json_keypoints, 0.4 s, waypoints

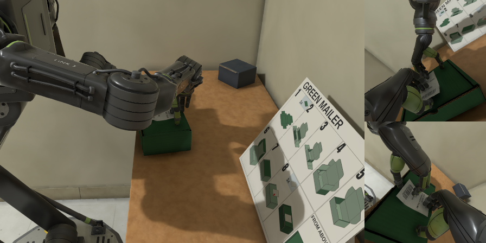R 447 38 884, 0 2 -100, -4 100 2, 52, tips 15 13 124, 21 80 125, 4 80 125, -12 80 122, -28 82 109. L 367 69 891, 31 3 -95, -94 -14 -31, 28, tips 15 -24 125, 21 -67 125, 4 -66 126, -12 -67 122, -27 -70 109. Base. Camera 365 -867 1422, 10 85 -52, 99 -10 2
{"right": {"points": [446.4, 36.1, 1004.1, 448.5, 2.3, 883.5, 445.3, 74.2, 884.8], "thumb": [14.5, 13.0, 123.6], "index": [21.4, 79.9, 125.4], "middle": [4.1, 80.1, 124.8], "ring": [-12.3, 80.4, 121.8], "little": [-27.8, 82.4, 109.0]}, "left": {"points": [330.1, 65.3, 1005.3, 344.7, 65.9, 883.8, 389.6, 72.5, 898.6], "thumb": [15.1, -23.9, 124.6], "index": [20.6, -66.6, 125.0], "middle": [4.0, -66.5, 125.6], "ring": [-12.3, -66.8, 121.9], "little": [-27.5, -69.6, 109.4]}, "base": [0.0, 0.0, 0.000]}

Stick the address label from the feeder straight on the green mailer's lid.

{"right": {"points": [446.5, 36.5, 998.7, 448.0, -0.9, 878.5, 444.7, 75.4, 879.0], "thumb": [14.5, 12.0, 124.6], "index": [21.0, 80.1, 125.0], "middle": [4.1, 86.1, 126.8], "ring": [-12.2, 80.6, 121.8], "little": [-27.8, 82.5, 109.0]}, "left": {"points": [319.0, 64.4, 1008.4, 334.5, 64.9, 887.2, 377.1, 71.3, 901.2], "thumb": [14.8, -26.4, 124.6], "index": [20.6, -66.7, 124.9], "middle": [4.0, -66.4, 125.6], "ring": [-12.3, -67.0, 121.9], "little": [-27.6, -69.6, 109.4]}, "base": [0.0, 0.1, 0.000]}
